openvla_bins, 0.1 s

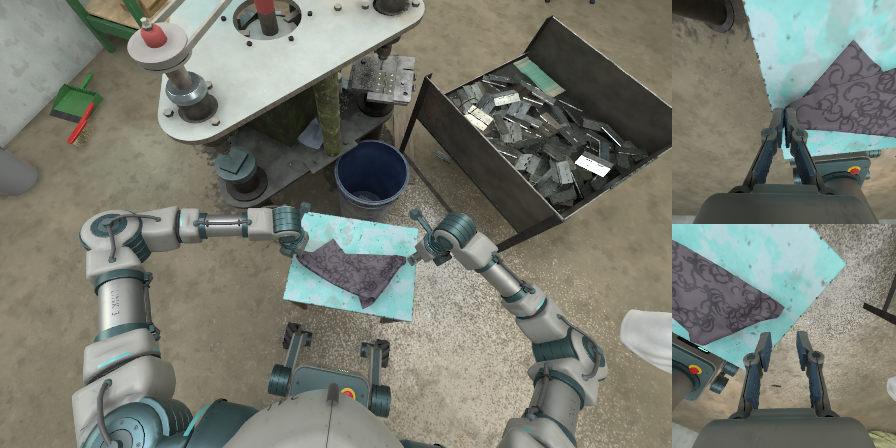R 237 95 796, -8 36 93, 87 -43 24, 32. L -114 79 836, 0 36 93, 93 34 -13, 2. Base. Head 10 69. Camera 1350, 0 -36 -93

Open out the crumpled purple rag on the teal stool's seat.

124 126 134 126 133 131 86 128 128 128 128 128 128 1 128 128 128 128 128
